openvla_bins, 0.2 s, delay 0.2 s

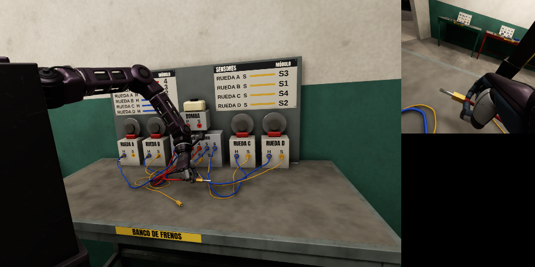R -19 175 823, 46 88 10, -35 28 -89, 0, tips 14 29 91, 16 46 92, 5 38 53, -8 36 47, -18 35 43. Base. Camera 423, -7 -97 -22

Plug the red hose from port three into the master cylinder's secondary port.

129 121 133 129 112 120 0 128 128 128 128 128 128 128 128 128 128 128 128 128 128 128 128 128 128
